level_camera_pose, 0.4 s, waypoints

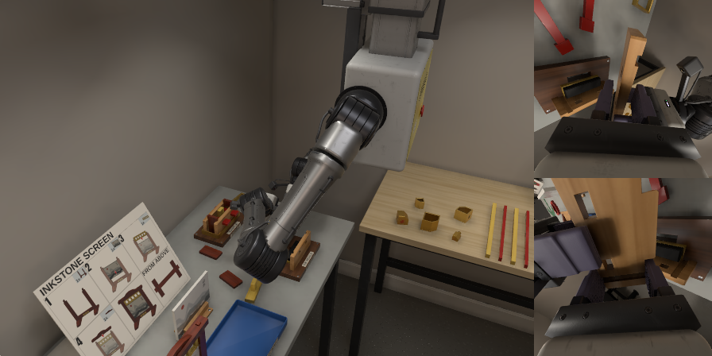R 77 958 1272, -31 71 -64, 31 71 64, 60. L 19 942 1275, 30 71 64, 31 -71 64, 30. Base. Camera 1114, 0 53 85, 100 0 0
R519739568469571436531571564060 L505735569530571564531429564030 B500500500

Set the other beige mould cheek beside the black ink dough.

R519739568469571436530571564050 L505737570530571564531429564000
